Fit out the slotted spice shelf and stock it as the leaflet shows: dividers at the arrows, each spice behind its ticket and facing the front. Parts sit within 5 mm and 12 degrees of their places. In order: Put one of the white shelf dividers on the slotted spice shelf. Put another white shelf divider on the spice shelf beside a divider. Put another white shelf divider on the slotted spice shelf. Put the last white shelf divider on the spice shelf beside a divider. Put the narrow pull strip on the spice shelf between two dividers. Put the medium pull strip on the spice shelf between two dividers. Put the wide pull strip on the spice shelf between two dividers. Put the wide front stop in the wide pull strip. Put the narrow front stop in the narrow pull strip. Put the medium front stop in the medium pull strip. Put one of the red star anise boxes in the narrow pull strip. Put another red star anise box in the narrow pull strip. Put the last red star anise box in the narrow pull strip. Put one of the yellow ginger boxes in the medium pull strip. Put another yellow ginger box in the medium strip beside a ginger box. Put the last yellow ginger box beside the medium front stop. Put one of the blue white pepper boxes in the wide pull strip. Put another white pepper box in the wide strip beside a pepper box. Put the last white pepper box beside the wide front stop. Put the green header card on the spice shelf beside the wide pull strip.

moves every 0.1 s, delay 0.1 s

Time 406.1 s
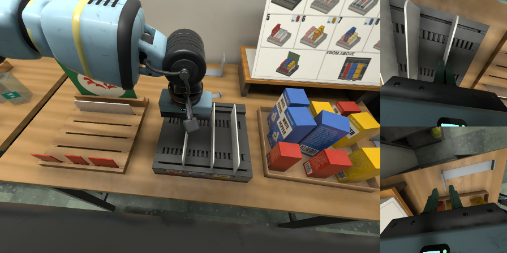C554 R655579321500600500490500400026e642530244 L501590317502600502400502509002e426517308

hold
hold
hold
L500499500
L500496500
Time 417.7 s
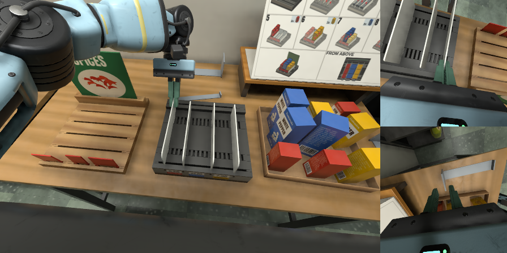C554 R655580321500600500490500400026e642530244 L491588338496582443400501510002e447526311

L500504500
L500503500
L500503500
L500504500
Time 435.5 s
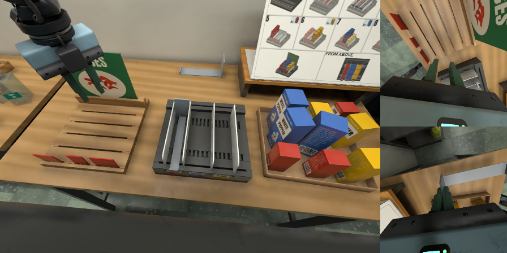C554 R655581320500600500491500400003e643532244 L446562323500600498570501571027e381511283

R496452500
R489454501e496483506
R480458502
R469468504
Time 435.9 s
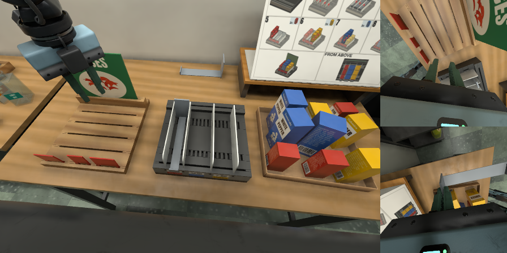C554 R651561321500600500490500400003e642527246 L446563324500600498570501571027e381512284

R460481505
R454489506
R452495506e495494509
R452498505
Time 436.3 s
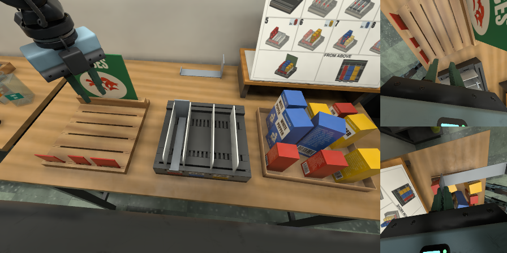C554 R633554324501600500491500400003e640524250 L446564324500600498570501571027e381511284

R452499505
R451501505
R451501506e490493516
R452501505 Le500504499
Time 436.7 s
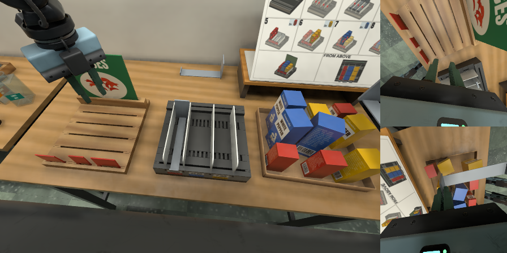C554 R611554326501600500490500400003e637522256 L446564324500600498570501571027e381511284

R452500505e486493518
R452500504
R451496505
R452501505
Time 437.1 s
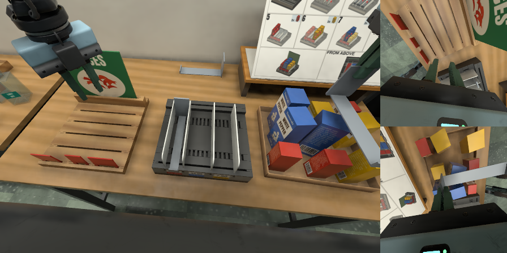C554 R590551327501600500490500400003e631516263 L446561323500600498570501571027e381510283

R452501506
R452501505e477492522
R452500504
R452499505
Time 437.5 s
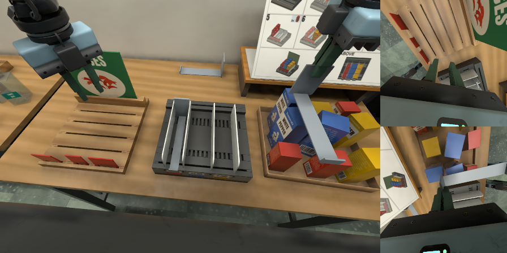C554 R568551330501600500490500400003e621514273 L446562323500600498570501571027e381510283

R452500506
R452500505
R452500504e467492519
R453503504
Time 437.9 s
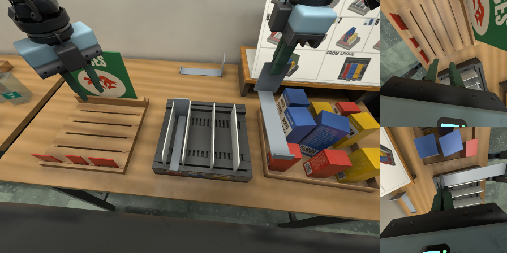C554 R547552332501600499491499400003e608512284 L446562323500600498570502571027e381510283

R457507504
R467517504
R477523503
R488526501
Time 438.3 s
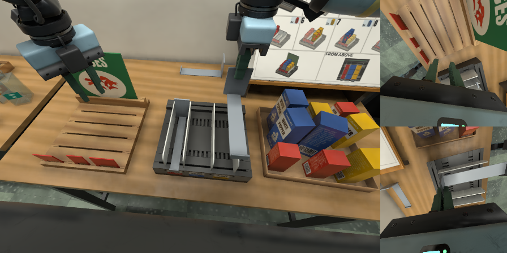C554 R530558334501600500490500400003e594512291 L446563323500600498570501571027e381510283

R495524500
R499519500 L500500500
R500513500e501503500
R500506500
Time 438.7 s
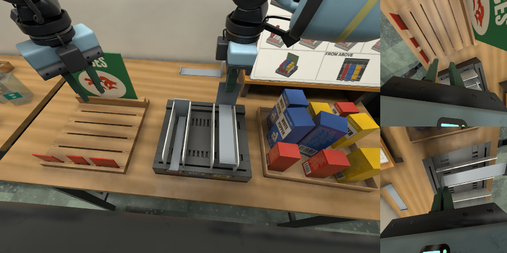C554 R528567334500600500491500400003e593517293 L446562323500600498570501571027e381510283

hold
hold
hold
R500501500
R500502500
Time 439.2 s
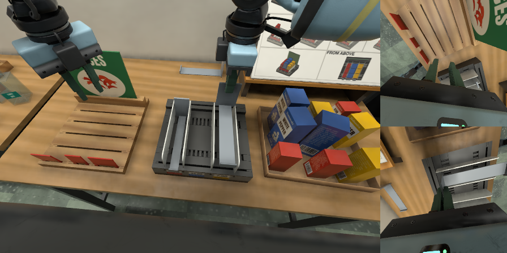C554 R528567334500600500491500400003e593516293 L446561323500600498570501571027e381510283

R501503499
R501504499
R500505500
R500506500
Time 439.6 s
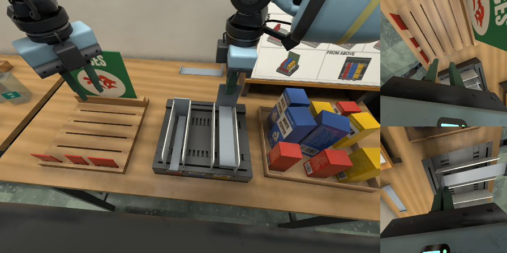C554 R528568334500600500491500400003e593516293 L446561323500600498570501571027e381510283

R500506500
R500505500
R500505500
R500505500
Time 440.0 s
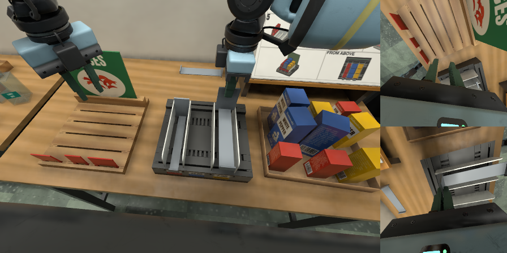C554 R528570334500600500491500400003e593518293 L446561323500600498570501571027e381510283

R500506500
R500506500
R500506500
R500505500
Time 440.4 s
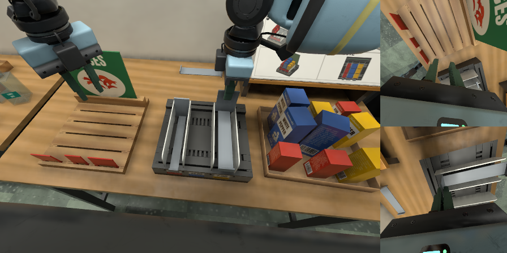C554 R528573334500600500491500400003e593519293 L446561323500600498570501571027e381510283

R500505499
R500506499
R500506500
R500505500
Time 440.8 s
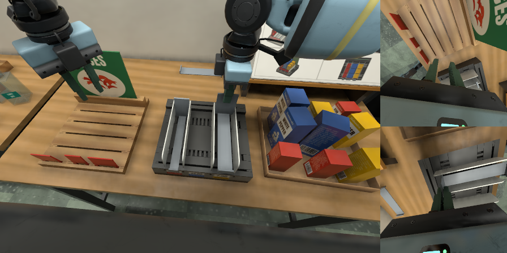C554 R528575333500600500491500400003e594520293 L446561323500600498570501571027e381510283

R500505500
R500506500
R500506500
R500505500
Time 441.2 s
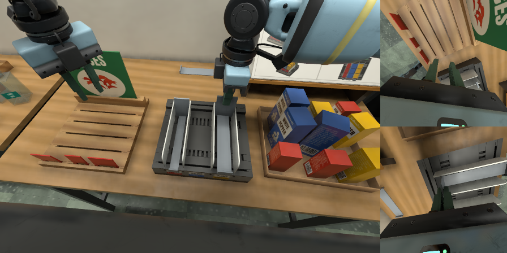C554 R528578334500600500490500400003e594522294 L446561323500600498570501571027e381510283

R500505500
R500505500
R500505500
R500505500
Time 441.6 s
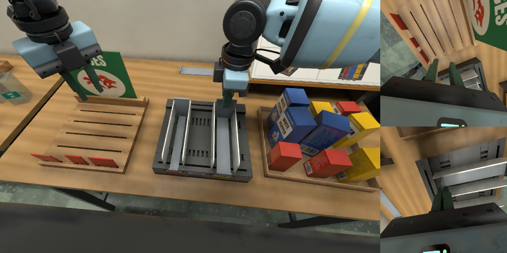C554 R528580333500600500491500400003e594523294 L446561323500600498570501571027e381510283

R500506500
R500505500
hold
hold
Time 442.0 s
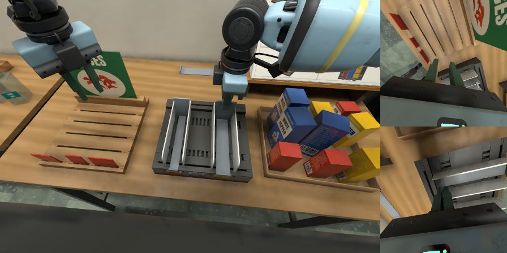C554 R528582334500600500491500400003e594524294 L446561323500600498570501571027e381510283

R500500500
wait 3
R500500500500500500519
hold
hold
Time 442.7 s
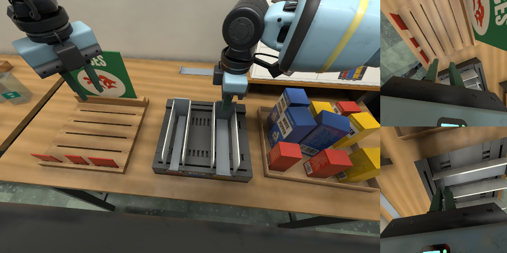C554 R528582334500600500491500400015e594524294 L446561323500600498570501571027e381510283

hold
R500498500
R500494500
R499487501
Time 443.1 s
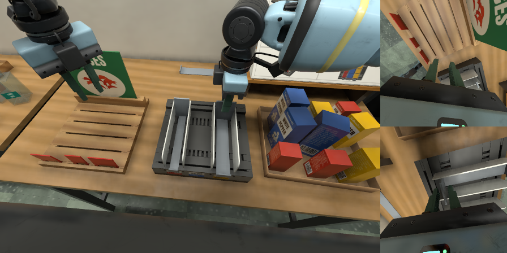C554 R528582334500600500491500400022e594524294 L446561323500600498570501571027e381510283

R500478501
R500470500
R500465499
R503464498500497500503
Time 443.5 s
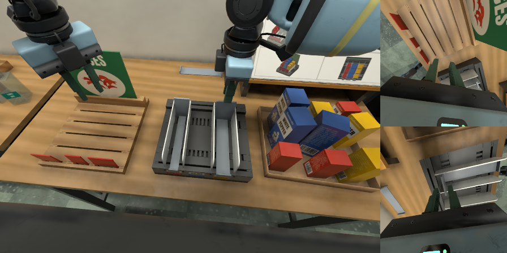C554 R528571334500600500491500400022e593520293 L446561323500600498570501571027e381510283

R511469494500492500500e508483492
R519478491500487500504
R524490488500484500500
R526497488500483500505
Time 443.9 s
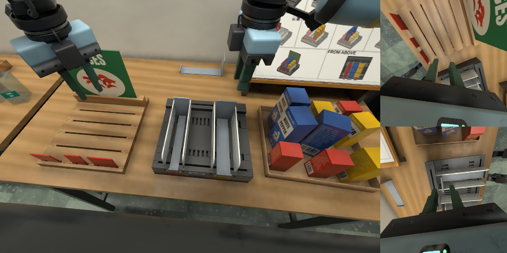C554 R534558330500600500505500400029e597513290 L446560323500600498570501571027e381509283

R526501488500482500500
R525501487500482500504
R526500487500483499500
R526500487500483499504
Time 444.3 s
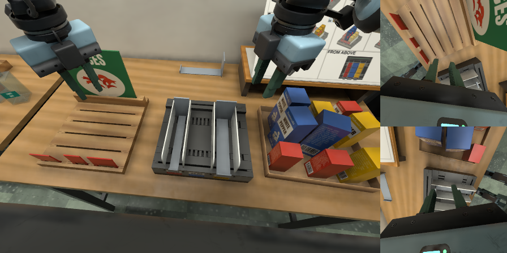C554 R545558325500600501532501405038e608515284 L446561323500600498570501571027e381509282

R526500487499482500500
R526500488499482500504e521502483
R526500488499483500500
R525500487500483500504
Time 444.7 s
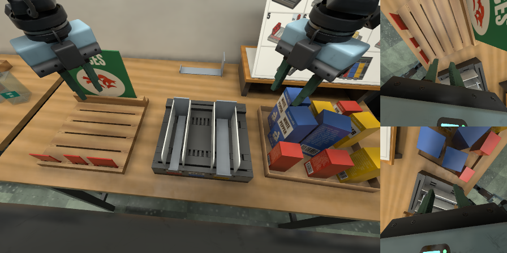C554 R556558319500600501556500417046e618517277 L446561323500600498570501571027e381509282

R525500487500482500500
R526500488500482500504
R526500488500483500500
R526500487499483499505
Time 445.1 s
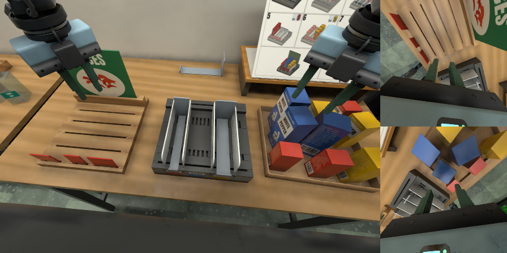C554 R568558314499600501577501436054e627520269 L446560323500600498570501571027e381509282

R526500487499482499500
R525500487500482500504e516503477
R526500487500483500500
R526500488500483500504
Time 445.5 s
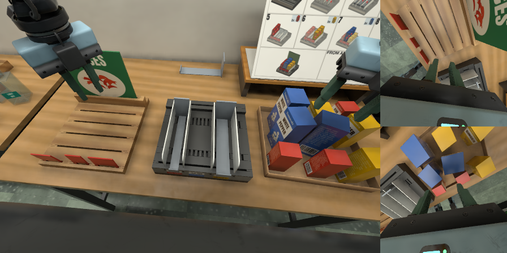C554 R579559308500600501591501459063e635524259 L446562323500600498570501571027e381510283

R524501488499483500500
R522499489500484500500
R519500490500487499500
R514500492500490499503
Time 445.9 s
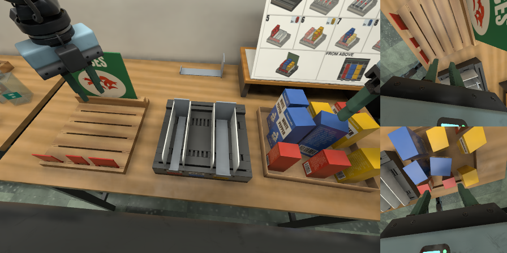C554 R589560303500600501598501482067e640526249 L446562323500600498570501571027e381510283

R509500495500493500500
R506500498499496500500
R503500499
R501500500500500500500
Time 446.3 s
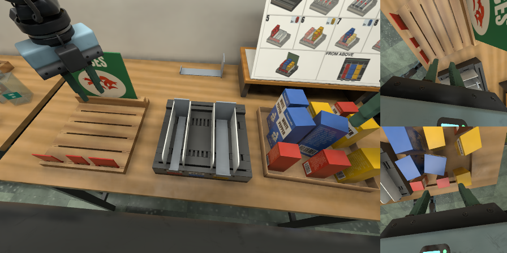C554 R593560301500600500600500492070e642528245 L446562323500600498570501571027e381510283

R500500500
hold
B501499498
B504496488
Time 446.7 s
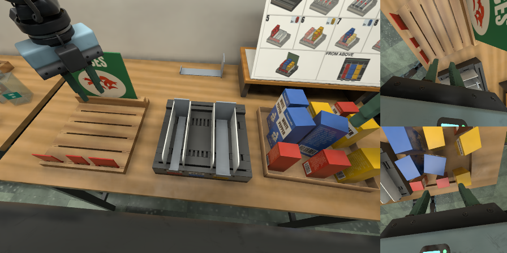C554 R593560301500600500600500492070e642528245 L446562323500600498570501571027e381510283

B508490473
B513484458
B517479446
B520475437
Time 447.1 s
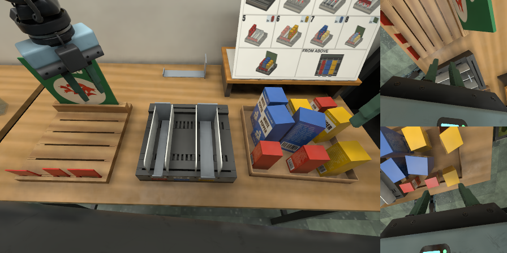C554 R593560301500600500600500492070e640528247 L446562323500600498571501571027e379510280

B521473432
B521473431
B519475434
B517478441
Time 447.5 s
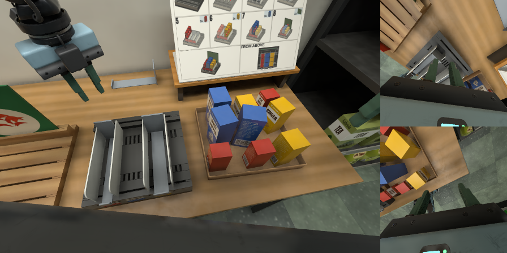C554 R593560301500600500600500492070e639528247 L446562323500600498570502571027e378510279

B515482452
B511487466
B506493481
hold
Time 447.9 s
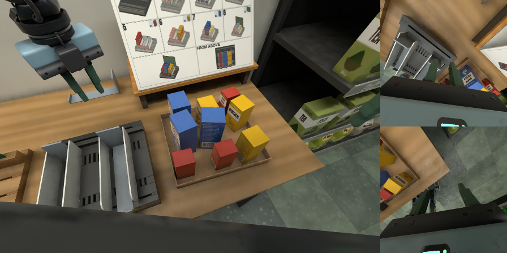C555 R593560301500600500600501492070e641528245 L446562323500600497570502571027e380510281

hold
hold
hold
hold
